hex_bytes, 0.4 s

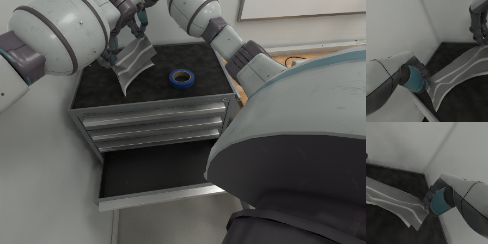R -191 409 857, -2 100 1, -89 -2 45, 0, tips 22 55 150, 29 70 154, 6 65 152. L -269 412 637, 0 100 5, 89 2 -45, 0, tips 25 -57 150, 30 -74 156, 5 -63 152. Camera 1518, 0 77 64, 100 0 0

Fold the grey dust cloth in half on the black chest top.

80581995E8008007FFFFF8008008008008008008008008007ED7EB94D80780580EFFF800800800800800800800800800
